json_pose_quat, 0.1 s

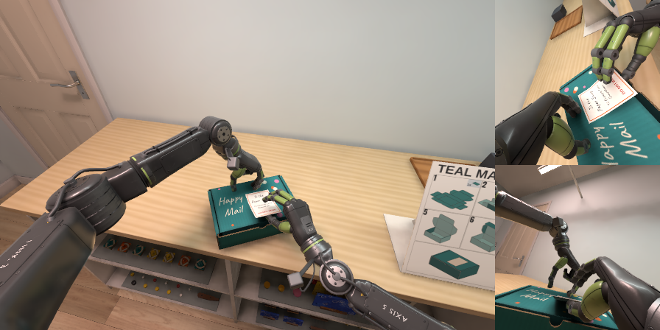R 479 -60 969, 67 61 -43, 55 -1 83, 31, tips 14 20 124, 24 66 125, 7 67 126, -10 41 62, -22 40 56. L 574 8 947, -6 16 -99, -34 93 17, 51, tips 15 -14 124, 23 -79 125, 6 -79 125, -10 -40 66, -22 -39 60. Base. Head 0 41. Camera 108 -1 1448, 75 0 -66, 0 -100 0
{"right": {"position": [0.479, -0.060, 0.969], "rotation": [0.115, 0.485, 0.692, 0.521], "gripper": 0.031, "thumb": [0.014, 0.020, 0.124], "index": [0.024, 0.066, 0.125], "middle": [0.007, 0.067, 0.126], "ring": [-0.010, 0.041, 0.062], "little": [-0.022, 0.040, 0.056]}, "left": {"position": [0.574, 0.008, 0.947], "rotation": [0.015, 0.174, -0.981, -0.084], "gripper": 0.051, "thumb": [0.015, -0.014, 0.124], "index": [0.023, -0.079, 0.125], "middle": [0.006, -0.079, 0.125], "ring": [-0.010, -0.040, 0.066], "little": [-0.022, -0.039, 0.060]}, "base": [0.000, 0.000, 0.000], "head": [-0.001, 0.720]}

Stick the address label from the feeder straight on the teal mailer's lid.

{"right": {"position": [0.476, -0.061, 0.969], "rotation": [0.115, 0.485, 0.692, 0.522], "gripper": 0.033, "thumb": [0.015, 0.020, 0.124], "index": [0.024, 0.067, 0.126], "middle": [0.007, 0.067, 0.125], "ring": [-0.010, 0.041, 0.064], "little": [-0.021, 0.040, 0.058]}, "left": {"position": [0.574, 0.007, 0.947], "index": [0.023, -0.080, 0.125], "little": [-0.022, -0.039, 0.059]}, "head": [0.002, 0.720]}
